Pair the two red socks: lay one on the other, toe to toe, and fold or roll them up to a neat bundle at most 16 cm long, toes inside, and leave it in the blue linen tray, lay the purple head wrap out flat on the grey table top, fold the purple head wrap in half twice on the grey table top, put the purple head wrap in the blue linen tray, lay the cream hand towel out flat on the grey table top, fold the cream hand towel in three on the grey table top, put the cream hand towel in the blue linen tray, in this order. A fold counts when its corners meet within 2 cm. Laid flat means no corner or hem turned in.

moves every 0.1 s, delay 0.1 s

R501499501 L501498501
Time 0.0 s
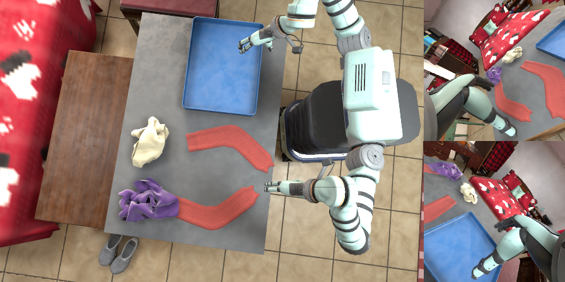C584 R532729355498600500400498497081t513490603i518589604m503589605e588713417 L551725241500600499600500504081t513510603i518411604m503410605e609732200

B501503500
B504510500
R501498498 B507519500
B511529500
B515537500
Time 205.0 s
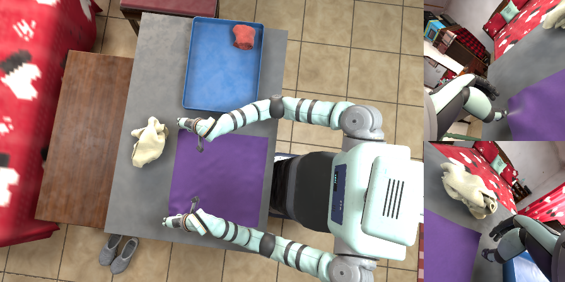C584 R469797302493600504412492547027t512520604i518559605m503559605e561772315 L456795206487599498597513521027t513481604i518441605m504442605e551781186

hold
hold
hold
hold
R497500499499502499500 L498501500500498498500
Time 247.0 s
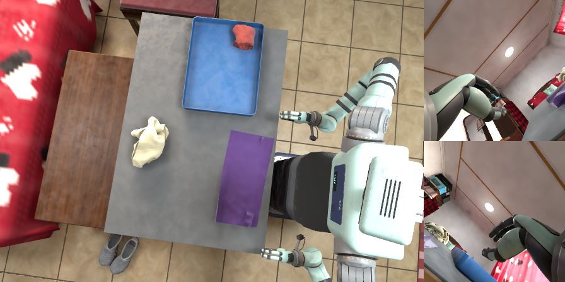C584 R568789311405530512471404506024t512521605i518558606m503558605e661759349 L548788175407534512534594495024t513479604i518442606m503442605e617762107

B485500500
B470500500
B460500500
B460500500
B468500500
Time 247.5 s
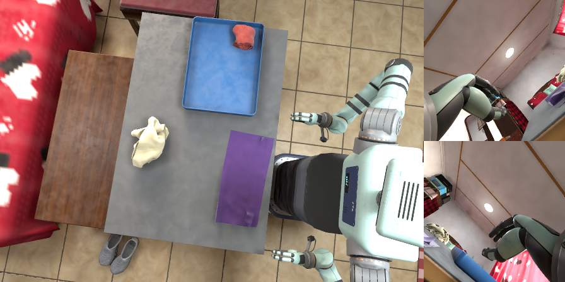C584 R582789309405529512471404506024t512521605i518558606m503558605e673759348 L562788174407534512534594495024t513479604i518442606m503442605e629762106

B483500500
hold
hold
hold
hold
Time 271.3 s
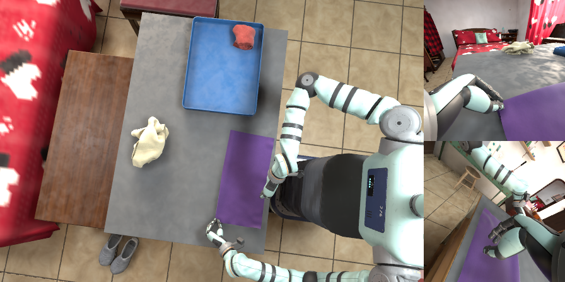C584 R549791235498600495453494412016t513525605i518554605m503554606e582742329 L499803201509575566599500487000t513468606i518459605m503460606e590776150

Lt500491497i499502499m501504498
Lt501487495i499506498m501506497
Lt501484494i498509496m501506496
hold
hold
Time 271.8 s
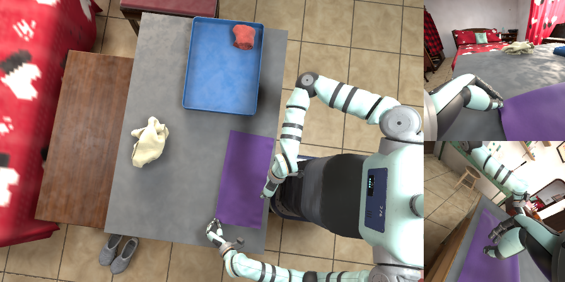C584 R549791235498600495453494412016t513525605i518554605m503554606e582742329 L499803201509575566599500487000t513464605i517458605m502460606e590776150

Lt501486496m502506497
hold
L499498501500500499500
L496499501500500497500t501486495
L494499501499500495500
L493498501499500494500
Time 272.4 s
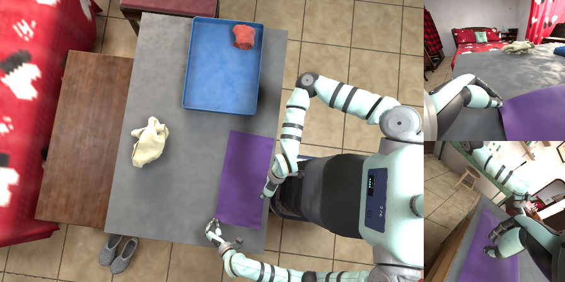C584 R549791235498600495453494412016t513525605i518554605m503554606e582742329 L498803202511574566599497487000t513464606i517457606m503459607e588776150

L494499501499500494500
L495499500499500496500
L496499500499500497500
hold
L500498500500500499500
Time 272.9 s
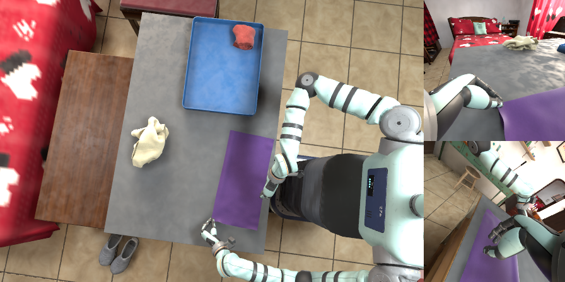C584 R549791235498600495453494412016t513525605i518554605m503554606e582742329 L494803202518574565598488487000t513464605i517457606m503459607e582772151

hold
hold
R501499498502499503500
R501500495504497506500
R501500489506495509500
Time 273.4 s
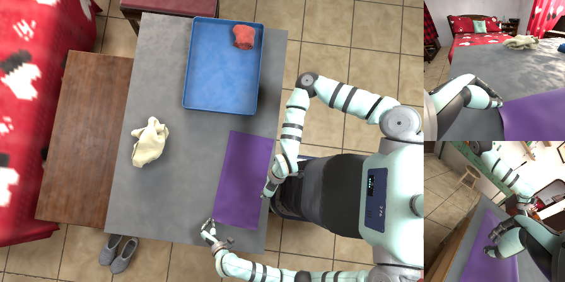C584 R549791235496600496454494412016t513525605i518554605m503554606e582742328 L494803202519574565598487487000t513464605i517457606m503459607e581771152

R501501485507494512500
R501503482507494513500
R500503479507493513500
R499504477506493513500 L501498501
R499506476505493514500
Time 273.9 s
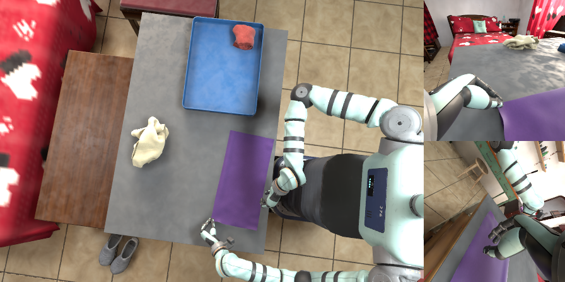C584 R548792226474596507465497406016t513525605i518554605m503554606e578745318 L494803202519574565598487487000t513464605i517457606m503459607e581771152

R499506476505493514500
R498506475504493514500
R497508471503492514500
R496509468502492513500
R495509467502492513500
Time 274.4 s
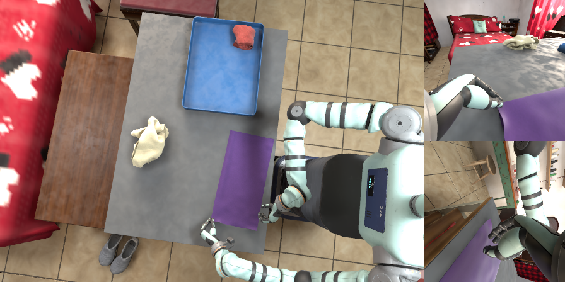C584 R545796212449586509479498402016t513525605i518554605m503554606e576751304 L494803202519574565598487487000t513464605i517457606m503459607e581771152

R495509468502493512500
R496507476501495508500
R498504485500497505500
R499501494499498503500
Re498497499
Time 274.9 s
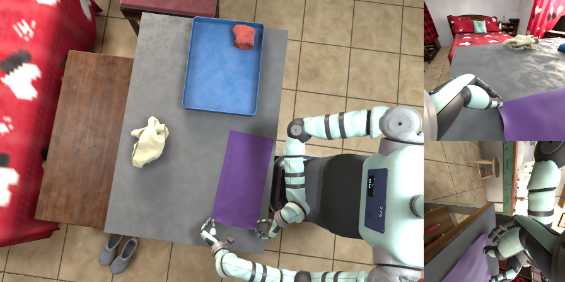C584 R542800196434575506490499401016t513525605i518554605m503554606e576754290 L494803202519574565598487487000t513464605i517457606m503459607e581771152

hold
hold
R500500500
R498501499499500499500
R497502499498500498500
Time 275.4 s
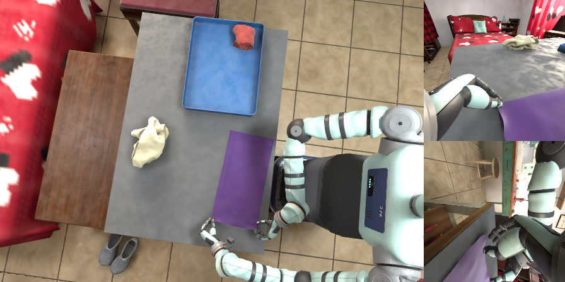C584 R542801196433574504491498400016t513525605i518554605m503554606e576753290 L494803202519574565598487487000t513464605i517457606m503459607e581771152

R497503499498500498500
R498504499499501497500
R499505499499500497500
R499503500500500497500
R500501501500500498500
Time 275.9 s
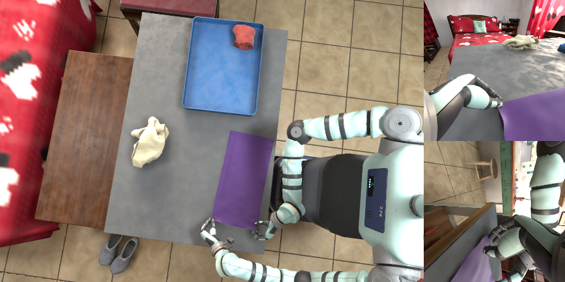C584 R540804195437578503490496401016t513525605i518554605m503554606e576753289 L494803202519574565598487487000t513464605i517457606m503459607e581771152

R501500501
hold
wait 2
R501499501
R501500501
R501501501
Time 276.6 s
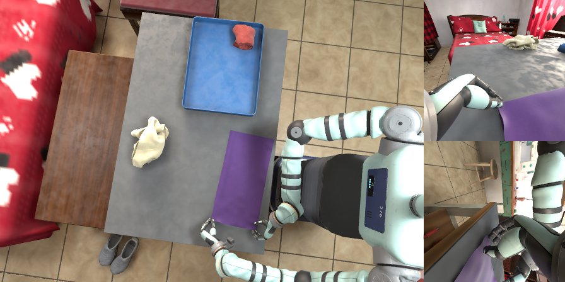C584 R540805195438579503490496401016t513525605i518554605m503554606e576753288 L494803202519574565598487487000t513464605i517457606m503459607e581771152

R501501500
R501501500
R501501501
R501501501
hold
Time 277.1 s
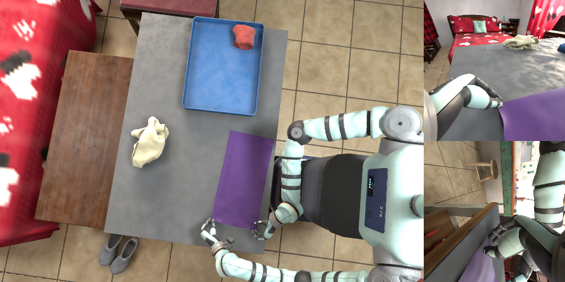C584 R540806195438579503490496401016t513525605i517553605m503554606e576754288 L494803202519574565598487487000t513464605i517457606m503459607e581771152

hold
R501501501
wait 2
Rt500506500i501496501m500494500
hold
Rt500506500i501495500m500494500
R500501502500500499500t500506499i500492499m500494499
Rt500506499i500492499m500494499
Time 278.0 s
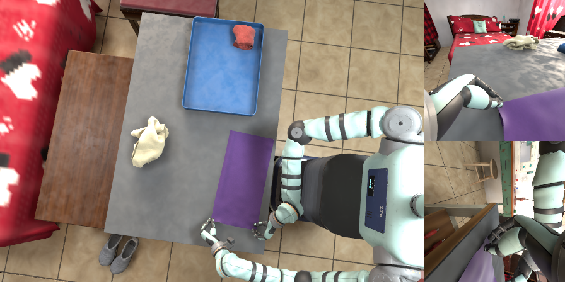C584 R540805194438579502490495401007t513530605i517551606m503549606e576754288 L494803202519574565598487487000t513464605i517457606m503459607e581771152

Rt500505500i500492499m500494500
R501501503t500504500i500492499m500495500
R501501503500500500500t500504500i501492498m500495500
Rt500505500i501492498m501496500
Rt500504498i500495498m501498499
